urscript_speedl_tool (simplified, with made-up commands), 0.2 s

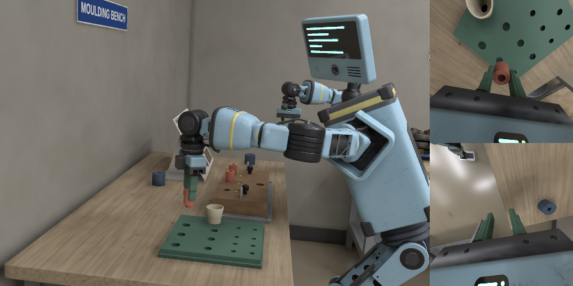R 368 348 2126, 1 100 0, -98 1 20, 33. L -49 396 1235, -1 100 0, 38 0 -93, 31. Base. Camera 519, 1 19 98, 100 -6 0

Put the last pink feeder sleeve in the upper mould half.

right: speedl(in_tool([0.000, 0.000, 0.000, 0.00, 0.00, 0.00]), a=5)
right: rq_move(177)
left: speedl(in_tool([0.163, -0.176, -0.006, 0.01, 0.02, 0.00]), a=5)
left: rq_move(254)
set_base([0.000, 0.000, 0.00])
